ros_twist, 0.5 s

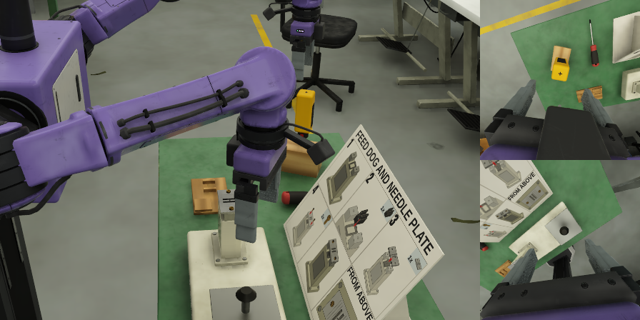R 481 -352 320, 0 0 -100, -37 -93 0, 94. L 629 287 292, 2 0 -100, -34 -94 0, 92. Base. Camera 424 -1017 812, 4 85 -52, 100 -3 2

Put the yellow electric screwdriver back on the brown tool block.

right_twist: {linear: {x: 0.000, y: 0.000, z: 0.000}, angular: {x: 0.00, y: 0.00, z: 0.00}}
right_gripper: {position: 0.094}
left_twist: {linear: {x: -0.127, y: 0.032, z: 0.037}, angular: {x: 0.00, y: 0.00, z: 0.00}}
left_gripper: {position: 0.092}
cmd_vel: {linear: {x: 0.000, y: 0.000}, angular: {z: 0.000}}
